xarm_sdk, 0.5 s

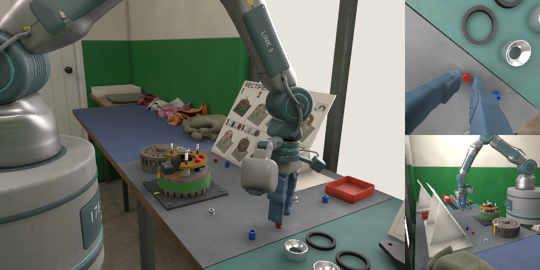R 560 -19 35, -5 -6 -100, -71 -70 8, 20. Camera 328 -632 399, 10 96 -27, 99 -11 0
arm.set_servo_cartesian([559.7, -18.6, 34.9, 175.3, -0.3, -45.1])
arm.set_gripper_position(185)

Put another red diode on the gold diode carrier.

arm.set_servo_cartesian([561.0, -17.3, 31.9, 175.0, 0.1, -45.0])
